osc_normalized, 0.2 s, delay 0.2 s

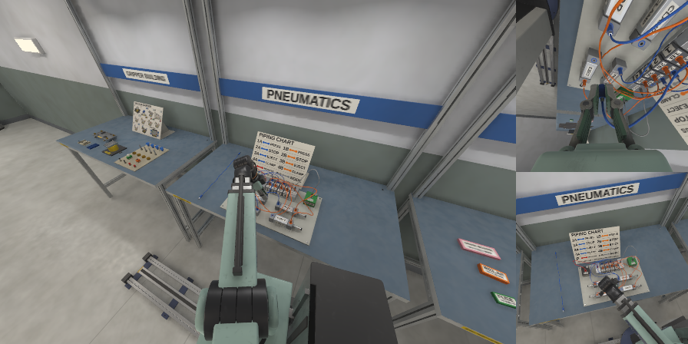R 102 -498 182, -42 -12 -90, 26 -96 0, 10. Base. Camera -23 88 852, 20 -74 -65, -96 -27 0

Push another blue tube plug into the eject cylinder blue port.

[-0.029, 0.014, -0.161, -0.005, 0.016, -0.003, 0.99, 0.000, 0.000, 0.000]
